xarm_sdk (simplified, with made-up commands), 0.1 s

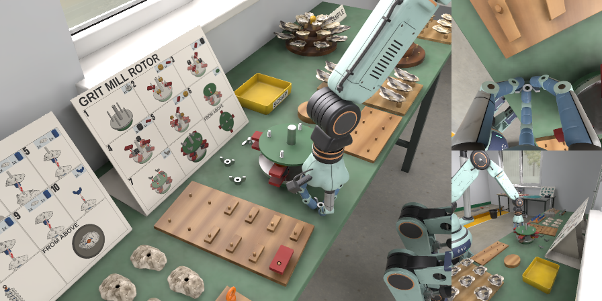R 335 312 754, 0 0 -100, 55 -84 0, 14, tips 0 -14 146, 13 7 146, -14 7 146. Base. Camera 200 930 1441, 39 -66 -65, -88 -47 -6
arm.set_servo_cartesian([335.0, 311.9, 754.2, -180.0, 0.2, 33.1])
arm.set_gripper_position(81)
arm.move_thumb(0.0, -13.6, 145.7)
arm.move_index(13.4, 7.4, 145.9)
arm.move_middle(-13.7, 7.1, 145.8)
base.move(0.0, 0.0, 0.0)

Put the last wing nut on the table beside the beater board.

arm.set_servo_cartesian([335.1, 312.0, 754.4, -179.9, 0.2, 33.1])
arm.set_gripper_position(0)
arm.move_thumb(0.0, -11.7, 144.7)
arm.move_index(11.4, 7.4, 144.9)
arm.move_middle(-9.7, 5.1, 143.8)
base.move(-0.1, 0.2, 0.0)
